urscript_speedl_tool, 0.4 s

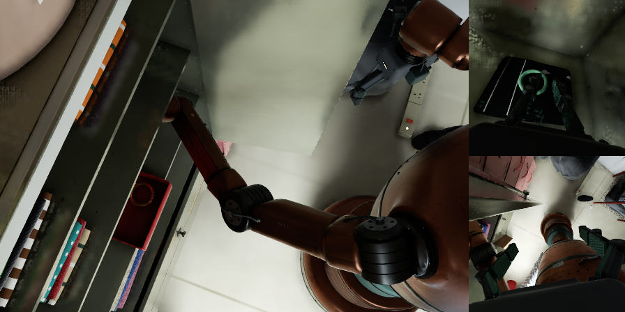R 317 1061 439, 0 100 0, 91 0 41, 138. L -408 1437 550, -77 58 28, 34 0 94, 30. Camera 1489, -1 97 26, 100 1 0

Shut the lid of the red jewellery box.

speedl(in_tool([0.000, 0.000, 0.000, 0.00, 0.00, 0.00]), a=5) # right
rq_move(0) # right
speedl(in_tool([0.008, -0.045, -0.073, 0.23, 0.31, -0.13]), a=5) # left
rq_move(200) # left
